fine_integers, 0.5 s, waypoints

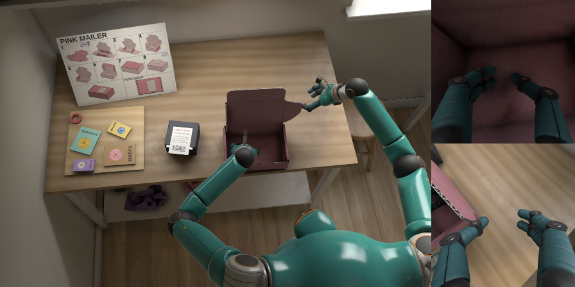R 660 -89 961, 38 45 -80, 76 -65 0, 49, tips 0 -34 146, 12 33 147, -12 32 147. L 547 162 824, 54 -10 -84, -21 -98 -2, 24, tips 0 21 145, 12 -20 147, -12 -19 146. Base. Camera -128 297 2286, 44 -2 -90, -9 -100 -3
66049,-8888,96114,-25018,-11621,-8248,4927,0,-3383,14562,1151,3269,14652,-1151,3241,14710,54723,16230,82428,29514,-3277,8858,2376,0,2148,14530,1151,-2025,14674,-1151,-1851,14552,0,0,0

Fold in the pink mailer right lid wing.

62726,-6933,96672,-25021,-11620,-8241,4966,0,-3411,14565,1151,3295,14652,-1152,3265,14709,54517,16185,80734,29396,-3231,8545,2781,0,2176,14537,1151,-2080,14690,-1152,-2803,15140,84,-36,-6
